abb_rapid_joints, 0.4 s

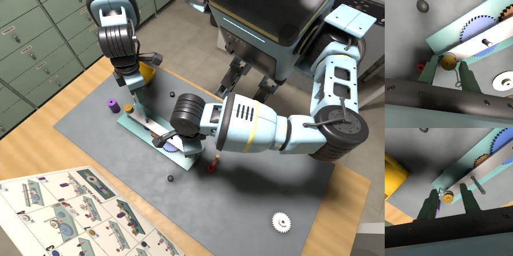R joints 151 21 -118 86 -60 78 73, 552 -115 137, 0 0 -100, 31 95 0, 42. L joints 129 27 -95 88 -82 89 -153, 556 122 81, 0 0 -100, -56 -83 0, 42. Torso joints 361. Base. Camera 713 291 676, -32 -32 -89, -70 72 0
T_ROB_R: MoveAbsJ [150.9,21.2,-117.7,85.9,-59.8,78.3,72.9], vmax, fine, tool0;
T_ROB_R: g_MoveTo 42.3;
T_ROB_L: MoveAbsJ [129.2,27.0,-94.8,87.9,-82.0,89.5,-153.3], vmax, fine, tool0;
T_ROB_L: g_MoveTo 41.7;
Set_torso [361.1];
Set_base [0.0,0.0,0.0];

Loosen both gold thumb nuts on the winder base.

T_ROB_R: MoveAbsJ [148.1,19.9,-121.9,76.1,-59.2,77.5,88.5], vmax, fine, tool0;
